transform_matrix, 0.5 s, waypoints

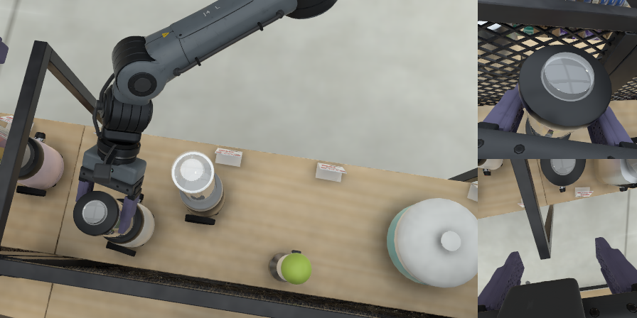R 532 -337 423, 0 0 -100, 0 -100 0, 94. L 742 -127 249, 80 -17 -57, -20 -98 0, 71. Base. Camera 785 118 1069, -22 -3 -98, -15 99 1
right matrix: 1.000 0.000 0.000 0.532 0.000 -1.000 0.000 -0.337 0.000 0.000 -1.000 0.423; gripper: 0.094
left matrix: 0.559 -0.202 0.804 0.742 -0.115 -0.979 -0.165 -0.127 0.821 0.000 -0.571 0.249; gripper: 0.071
base: 0.000 0.000 0.000

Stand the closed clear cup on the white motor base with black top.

right matrix: 1.000 0.000 -0.001 0.532 0.000 -1.000 0.000 -0.337 -0.001 0.000 -1.000 0.422
left matrix: 0.565 -0.201 0.800 0.742 -0.114 -0.980 -0.166 -0.127 0.817 0.003 -0.576 0.249; gripper: 0.094
base: 0.000 0.001 0.000
